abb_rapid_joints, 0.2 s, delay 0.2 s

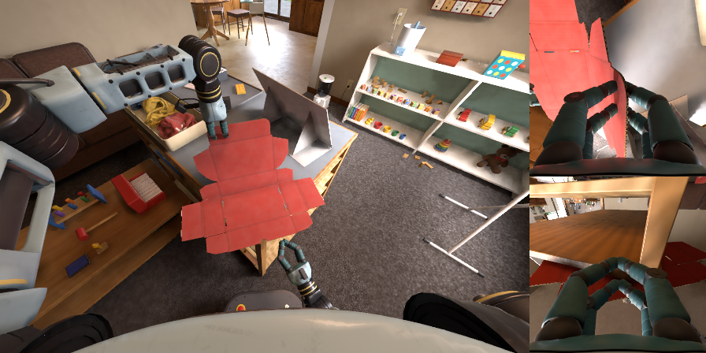R joints -26 17 -35 74 -165 -58 77, 316 -82 757, 89 42 17, -43 90 0, 0, tips 19 -5 130, 19 4 131, -19 6 131, -19 -3 131. L joints 103 23 -100 71 98 -86 -121, 579 116 1049, 11 2 -99, 98 19 11, 0, tips 19 6 130, 19 -7 130, -19 -6 130, -19 7 131. Torso joints 717. Base. Head -3 53. Camera 127 -4 1413, 60 -3 -80, -5 -100 0
T_ROB_R: MoveAbsJ [-25.6,16.9,-35.3,73.9,-165.0,-58.0,77.3], vmax, fine, tool0;
T_ROB_R: g_MoveTo 0.0;
T_ROB_R: Set_thumb [18.5,-4.9,130.2];
T_ROB_R: Set_index [18.6,4.4,131.2];
T_ROB_R: Set_middle [-18.6,6.2,130.7];
T_ROB_R: Set_ring [-18.6,-3.3,130.9];
T_ROB_L: MoveAbsJ [103.3,22.6,-100.1,71.2,97.6,-86.3,-121.2], vmax, fine, tool0;
T_ROB_L: g_MoveTo 0.0;
T_ROB_L: Set_thumb [18.6,5.9,130.5];
T_ROB_L: Set_index [18.6,-6.7,129.7];
T_ROB_L: Set_middle [-18.6,-5.8,129.5];
T_ROB_L: Set_ring [-18.6,6.9,130.5];
Set_torso [717.0];
Set_base [0.0,0.0,0.0];
Set_head [-2.9,52.6];

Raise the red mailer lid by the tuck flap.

T_ROB_R: MoveAbsJ [-25.4,16.8,-35.4,73.6,-165.0,-58.1,77.3], vmax, fine, tool0;
T_ROB_R: Set_thumb [18.5,18.0,115.2];
T_ROB_R: Set_index [18.6,-30.5,103.9];
T_ROB_R: Set_middle [-18.6,-27.8,105.2];
T_ROB_R: Set_ring [-18.6,30.4,104.4];
T_ROB_L: MoveAbsJ [101.8,13.6,-99.8,59.4,96.8,-83.6,-132.9], vmax, fine, tool0;
T_ROB_L: g_MoveTo 0.5;
T_ROB_L: Set_thumb [18.6,-17.4,116.0];
T_ROB_L: Set_index [18.6,25.3,107.7];
T_ROB_L: Set_middle [-18.6,24.5,109.1];
T_ROB_L: Set_ring [-18.6,-25.7,106.7];
